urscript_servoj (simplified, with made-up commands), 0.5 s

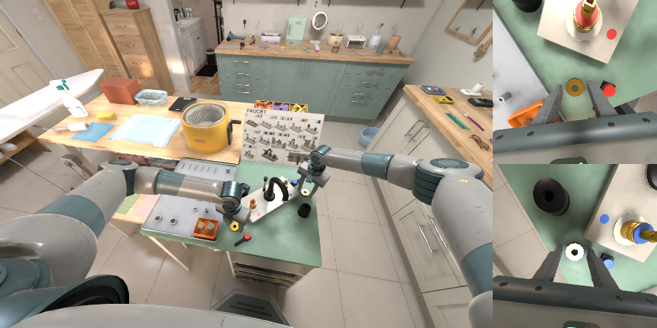R joints 73 26 -107 71 -98 62 -97, 668 -193 19, 0 0 -100, 55 84 0, 54. L joints 56 33 -96 114 -127 81 68, 433 119 21, 0 0 -100, -31 -95 0, 54. Torso joints 854. Base. Head 10 48. Camera 135 14 777, 66 12 -75, 17 -98 0
right: servoj([1.2684, 0.4519, -1.8634, 1.2462, -1.7169, 1.0848, -1.6899])
right: rq_move(148)
left: servoj([0.9735, 0.5750, -1.6745, 1.9969, -2.2164, 1.4130, 1.1900])
left: rq_move(147)
set_torso([0.854])
set_base([0.000, 0.000, 0.0000])
set_head([0.1752, 0.8380])

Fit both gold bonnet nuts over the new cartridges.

right: servoj([1.2651, 0.4498, -1.8636, 1.2398, -1.7169, 1.0829, -1.6935])
right: rq_move(255)
left: servoj([0.9674, 0.5794, -1.6733, 1.9932, -2.2206, 1.4003, 1.1837])
left: rq_move(200)
set_base([0.000, 0.000, -0.0002])
